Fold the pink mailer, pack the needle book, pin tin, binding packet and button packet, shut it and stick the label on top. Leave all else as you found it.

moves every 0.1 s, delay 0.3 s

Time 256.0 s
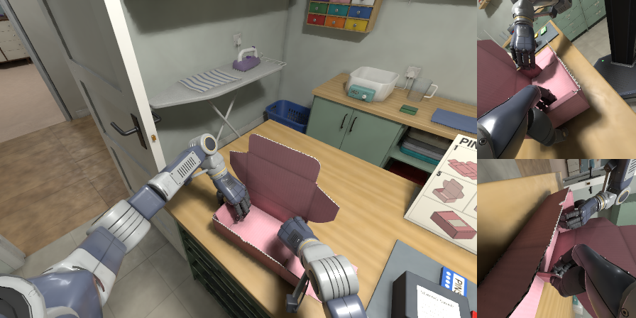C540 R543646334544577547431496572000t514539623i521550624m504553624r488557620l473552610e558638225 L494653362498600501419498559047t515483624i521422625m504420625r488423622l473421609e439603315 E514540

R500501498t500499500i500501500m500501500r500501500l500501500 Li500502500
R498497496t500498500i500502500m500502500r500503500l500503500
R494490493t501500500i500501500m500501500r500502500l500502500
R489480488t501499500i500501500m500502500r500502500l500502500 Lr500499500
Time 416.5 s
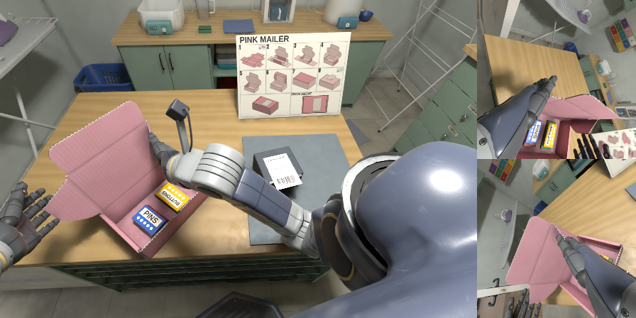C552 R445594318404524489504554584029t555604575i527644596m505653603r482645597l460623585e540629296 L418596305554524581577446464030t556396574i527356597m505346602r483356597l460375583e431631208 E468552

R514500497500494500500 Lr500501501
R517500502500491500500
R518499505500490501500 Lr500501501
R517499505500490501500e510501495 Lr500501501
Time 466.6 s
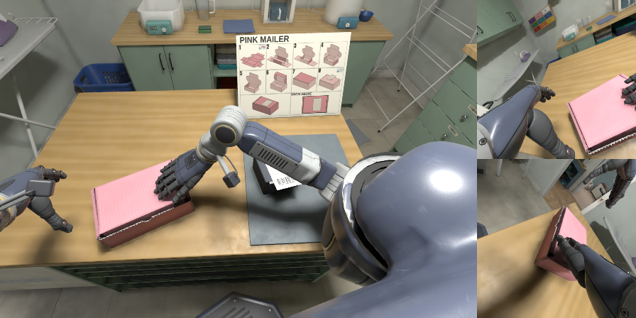C552 R473634331504598517405509471029t555604575i527643597m505654602r482645597l460624584e563612316 L409607305506598518547513413096t515516620i521390622m504389623r488389620l472392599e380585207 E468552

R500503500
R500504500m500499501
R500504499m500498501
R501503499
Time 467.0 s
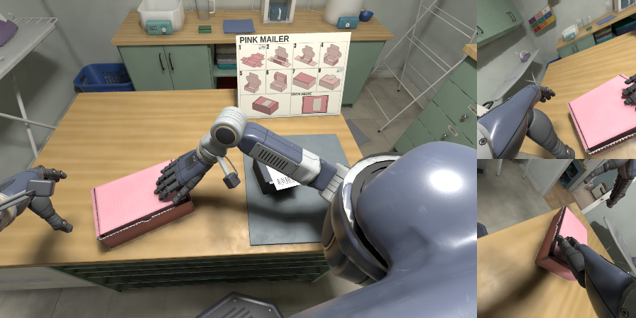C552 R473635331504598517405509471030t555604575i527643596m504654602r482645597l460624584e563613316 L409607305506598518547513413096t515516620i521390622m504389623r488389620l472392599e380585208 E468552

R501503500m500497502
R501503500m500497503
R501503499m500499502
R501503499
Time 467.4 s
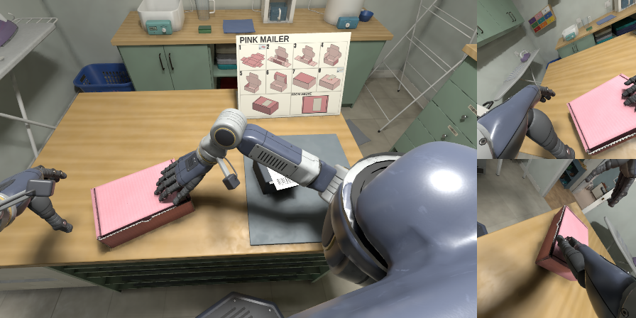C552 R473636331504598517405509471030t555604575i527643596m504654600r482645597l460624584e563613315 L409607305506598518547513413096t515516620i521390622m504389623r488389620l472392599e380585208 E468552

R501503499
R500504499i500500501m501496505
R500504499i500499501
R500500499500500500500m501495506
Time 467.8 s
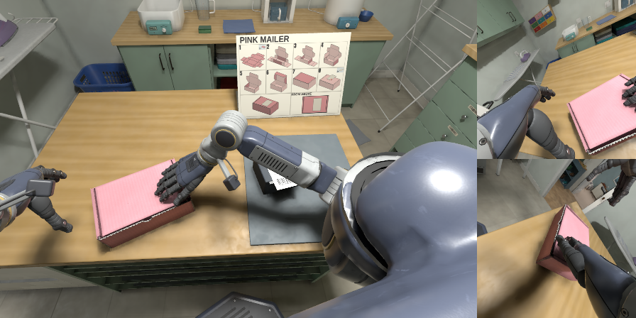C552 R473637331504598517405509471030t555604575i527643596m504655599r482645597l460624584e563614314 L409607305506598518547513413096t515516620i521390622m504389623r488389620l472392599e380585208 E468552

R500499499500500499500i500500501m501494507
hold
Rm501495505
Ri500500499
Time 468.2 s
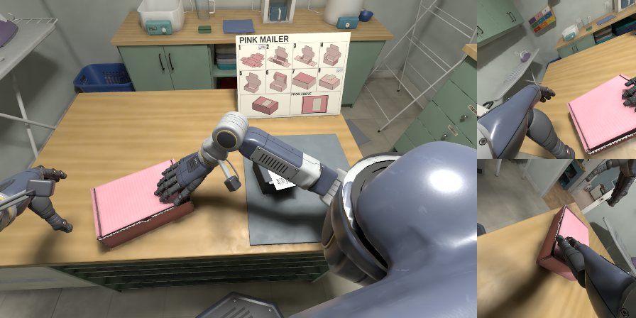C552 R473637331502599517404507471029t555604575i527643597m504654601r482645597l460624584e563614313 L409607305506598518547513413096t515516620i521390622m504389623r488389620l472392599e380585208 E468552

R501501500i500499500
hold
R501499500500500497500i499498502m501495506 L501497499
R501493500i500502497e497489505 L501491499e500492501
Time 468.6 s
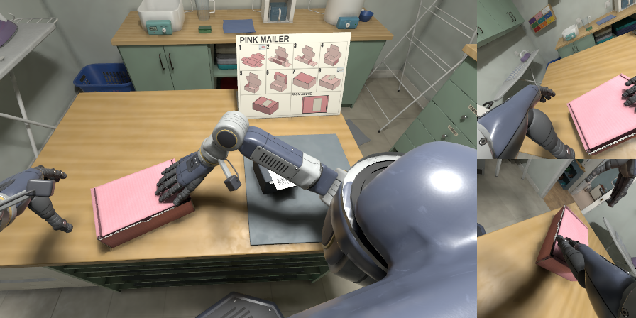C552 R473637331503599517404507471029t555604575i527643598m504653602r482645597l460624584e563614314 L409607305506598518547513413096t515516620i521390622m504389623r488389620l472392599e380585208 E468552

R501486500e498482502 L501484500e500484500
R501479499501500499500m501498502e499477502 L501478500e500479501
R501473498m500503496e499476504 L501474499e499477502
R501473499m499504495e499477504 L501474498e499477502
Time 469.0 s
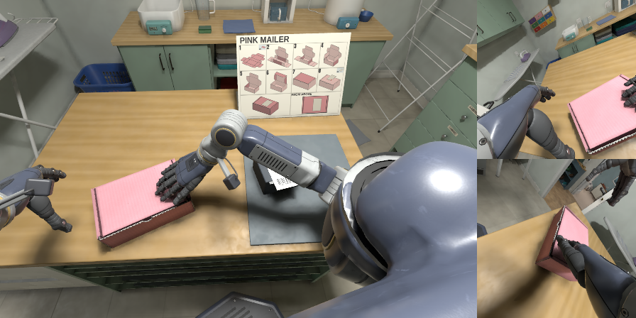C552 R473637331504599516405509471026t555604575i526640601m505650606r482645597l460624584e563612314 L409606305506598518547513413096t515516620i521390622m504389623r488389620l472392599e380584208 E468552

R501478500m499504496e499479502 L501478499e500479501
R500481500e499480500 L501481500e500481500
R500480499e499480500 L500480500e500480500
R501479499i500502497e500479501 L500479499e500479500
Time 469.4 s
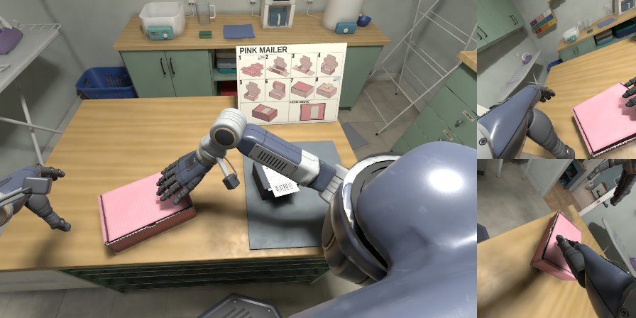C552 R473636331505598517405510471028t555604575i526641600m505652603r482645597l460624584e563612316 L409605305506598518547513413096t515516620i521390622m504389623r488389620l472392599e380583208 E468552

R501479499e500480500 L501479499e500480500
R501480499e500480500 L502479499e500480501
R501481499e500480500 L501481499e500481500
R501485499e500482498 L501485499e501483499
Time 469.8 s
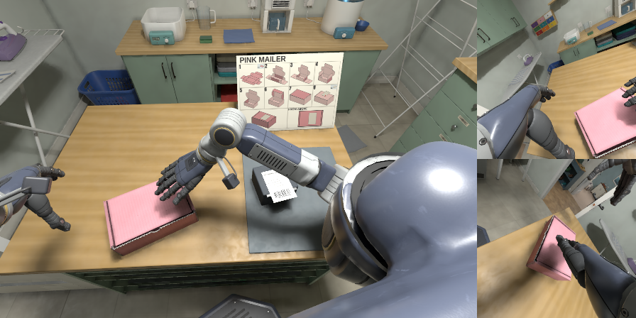C552 R473636331505598517405510471028t555604575i526641600m504653602r482645597l460624584e563612315 L409605305506598518547513413096t515516620i521390622m504389623r488389620l472392599e380583208 E468552

R501492499e500488497 L501492499e501490498
hold
hold
hold
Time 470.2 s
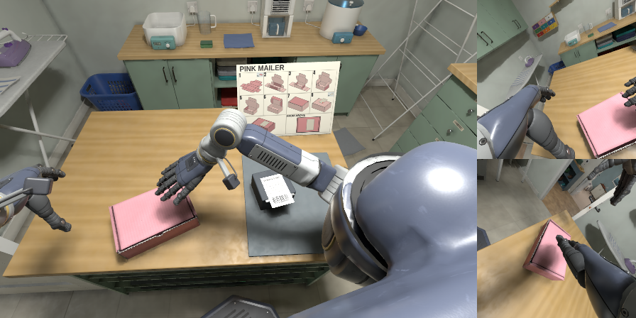C552 R473637331505598517405510471028t555604575i526641601m504653602r482645597l460624584e563613314 L409606305506598518547513413096t515516620i521390622m504389623r488389620l472392599e380585207 E468552

hold
hold
Rt504497501i500501499m500499500
Rt520478513i500492508m500492507r500490510l500496504
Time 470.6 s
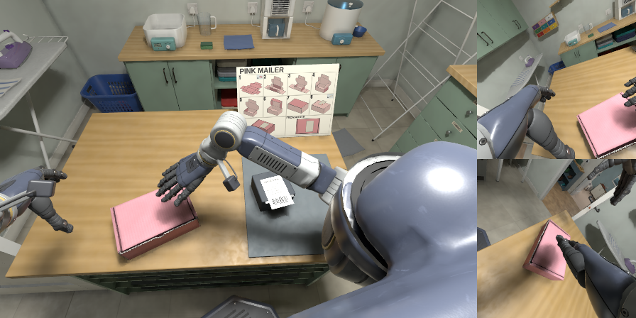C552 R473638331505598517405510471028t555604575i526641601m504653602r482645597l460624584e563614314 L409607305506598518547513413096t515516620i521390622m504389623r488389620l472392599e380585207 E468552

Rt521449532i499483515m501478517r503446523l503473518
Rt497422545i498473520m502464520r506406501l513433513
Rt452409538i498473516m502463515r507410461l518422481
Rt441429520m501475507r505449450l513444459
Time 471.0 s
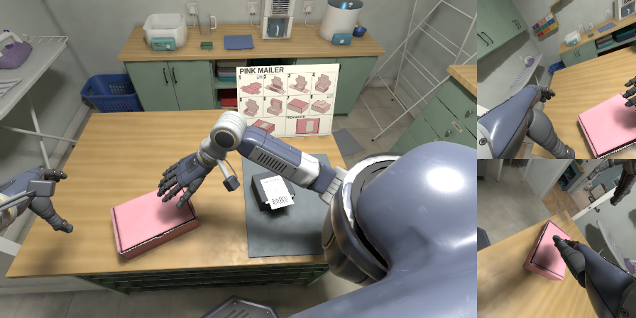C552 R473638331505598517405510471039t573585587i526633608m505645610r483629610l460617591e563614314 L409607305506598518547513413096t515516620i521390622m504389623r488389620l472392599e380585207 E468552

Rt456459503m500488502
Rt481483497l504499484
Rt493494498i500502499m500499500r500500495l502500495
R500499499l501500498
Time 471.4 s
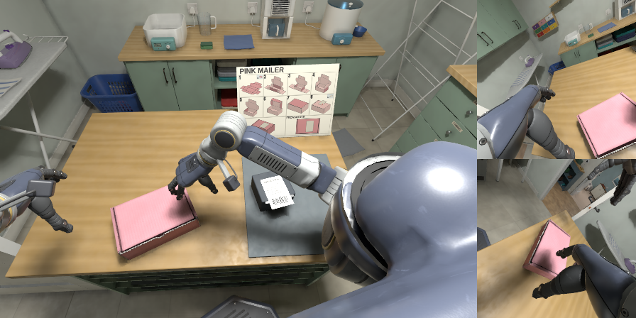C552 R473638331505598517405510471096t522494625i524604625m506608625r490540572l478539565e563614314 L409607305506598518547513413096t515516620i521390622m504389623r488389620l472392599e380585207 E468552

R498498499499501501500i500503499
R495497499498504503500
R492495499497506504500e494507495
R489493499496508506500e491509494
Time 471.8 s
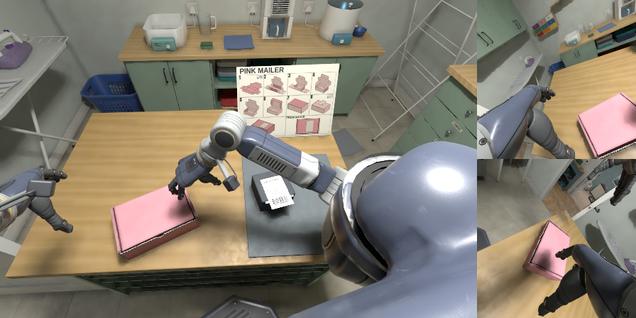C552 R472637331504599516404509473096t515488623i523603625m506606625r490540567l479539560e563614315 L409607305506598518547513413096t515516620i521390622m504389623r488389620l472392599e380585207 E468552

R485492499494510507500e489510492
R483491499493512509500e487512489
R483490500491514510500e486513486
R482490501489516511500e485515484
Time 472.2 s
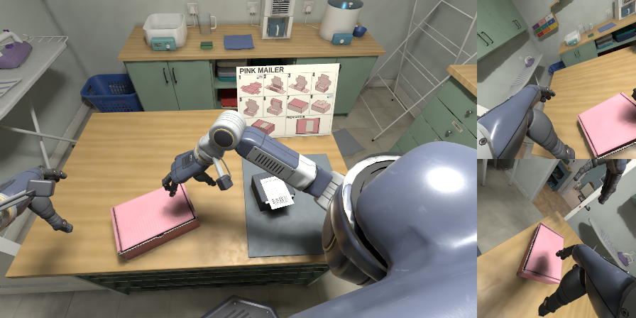C552 R466634331496600508401498486096t515488623i524605625m506606625r490540567l479539560e559617312 L409607305506598518547513413096t515516620i521390622m504389623r488389620l472392599e380585207 E468552

R482490502487518511500e483515481
R483492503484520511500e483515477
R486494503481522512500e483515473
R489497505479524512500e484516469
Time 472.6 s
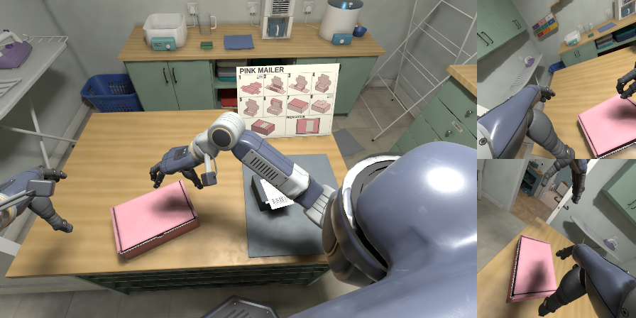C552 R458630331483598495402483509096t515488623i524605625m506606625r490540567l479539560e553624304 L409607305506598518547513413096t515516620i521390622m504389623r488389620l472392599e380585207 E468552

R493502506477525511500e484514466
R497509506475526510500e486512462
R503517507473528509500e489510459
R510525507472529507500e492508457
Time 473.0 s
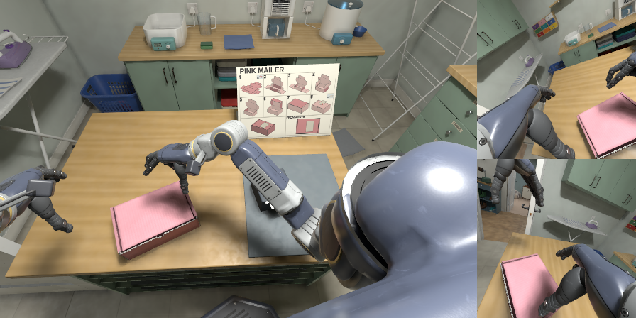C552 R451630333457586472420478555096t515488623i524605625m506606625r490540567l479539560e546630291 L409607305506598518547513413096t515516620i521390622m504389623r488389620l472392599e380585207 E468552

R516533505471530505500e495505455
R513535501477527506500
R496523496494517509500
R480506493510507510500
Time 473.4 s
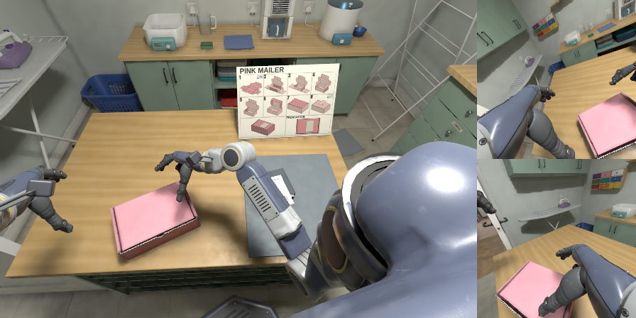C552 R454640335437568463450500586096t515488623i524605625m506607625r490540567l479539560e542634271 L409607305506598518547513413096t515516620i521390622m504389623r488389620l472392599e380585208 E468552

R474496491517503510500
R475493490519503510500
R481493489518505509500
R494497495517510506500
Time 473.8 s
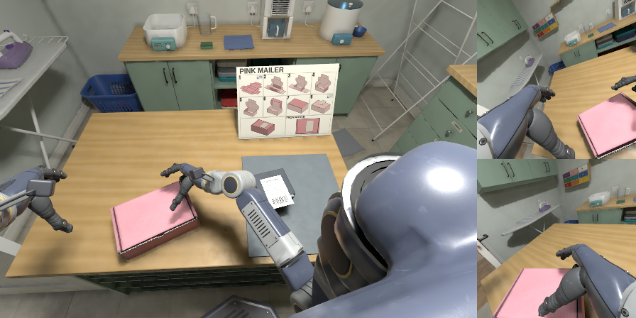C552 R447645334422558478465489593096t515488623i524605625m506607625r490540567l479539560e543633260 L409607305506598518547513413096t515516620i521390622m504389623r488389620l472392599e380585208 E468552

R516505507517516502500e511495479
R540512517518522497500e515492475
R557516520518524493500e517489472
R567516517519524490500e518487473
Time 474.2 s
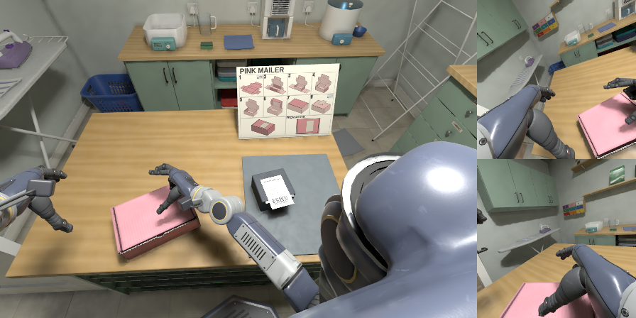C552 R445644334416555505481462590096t515488623i524605625m506607625r490540567l479539560e547632251 L409607305506598518547513413096t515516620i521390622m504389623r488389620l472392599e381585208 E468552

R572513513519523487500e519486474
R574508508520521484500e519485476
R574501503521519483500e520484479
R572495499521517482500e520484482
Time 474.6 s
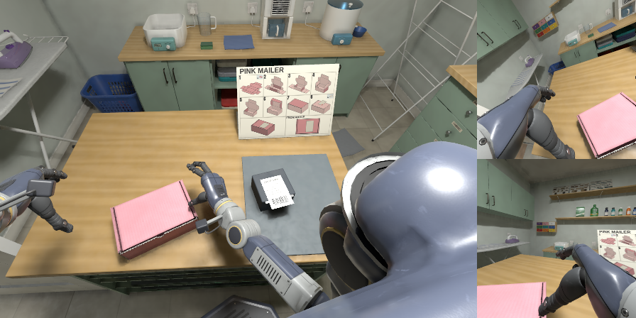C552 R473651342435558549504438578096t515488623i524605625m506607625r490540567l479539560e555626239 L409607305506598518547513413096t515516620i521390622m504389623r488389620l472392599e380585208 E468552

R568489496521515482500e520484484
R564484493521513482500e520483487
R558480490520511482500e520482489
R548478484518508484500e519481489
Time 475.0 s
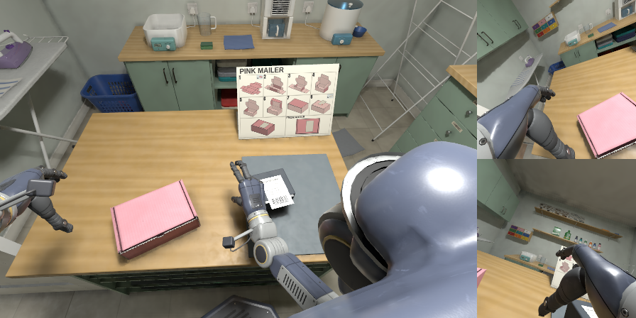C552 R509648343470548582499413550096t515488623i524605625m506607625r490540567l479539560e565618231 L409607305506598518547513413096t515516620i521390622m504389623r488389620l472392599e380585208 E468552

R529482476513501489500e517479486
R506491469505494495500e511479484
R491498466498491500500e506479483 L500499499
R486501466494490503500e504480484
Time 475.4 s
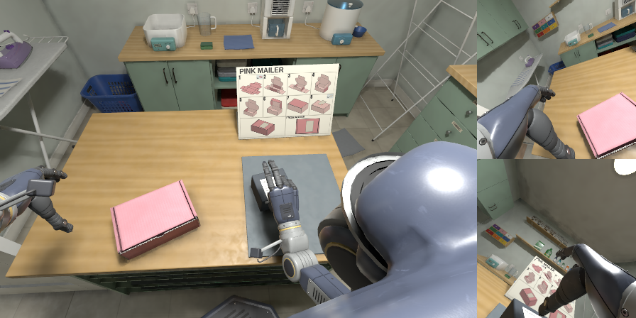C552 R526640335484533593482406530096t515488623i524605625m506607625r490540567l479539560e573609225 L409607305506598518547513413096t515516620i521390622m504389623r488389620l472392599e380585208 E468552

R486501469494490504500e503482486
R488501473494492504500e502485489
R490500478495493503500e502487492
R492500483496494502500e501489494
